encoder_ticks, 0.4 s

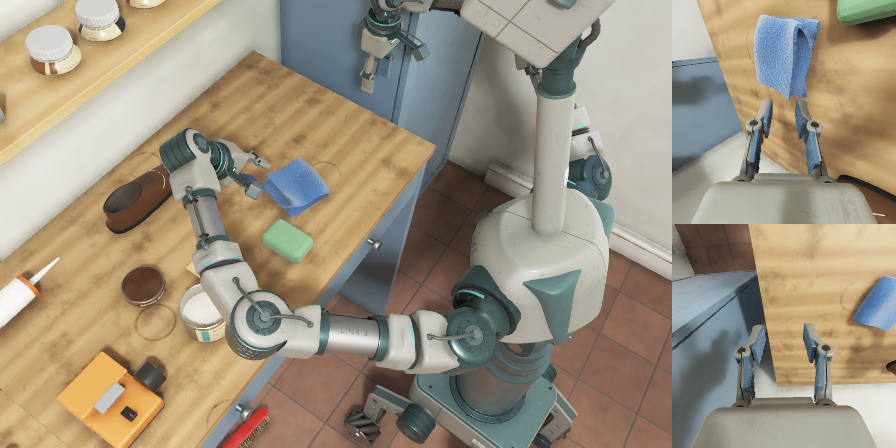R joints 145 25 -96 79 -58 106 -127, 535 -117 157, 0 0 -100, -5 100 0, 50. L joints 126 45 -92 74 137 -87 26, 599 185 77, -9 -65 -76, 10 75 -65, 30. Torso joints 137. Camera 22 733 1052, 32 -47 -82, -78 -62 5
3697,2338,955,2944,1384,3256,602,50,3479,2561,1007,2895,3602,1062,2348,30,137

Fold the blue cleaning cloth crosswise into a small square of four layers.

3699,2338,956,2943,1384,3258,602,50,3344,2545,1103,2766,3701,1035,2217,30,136
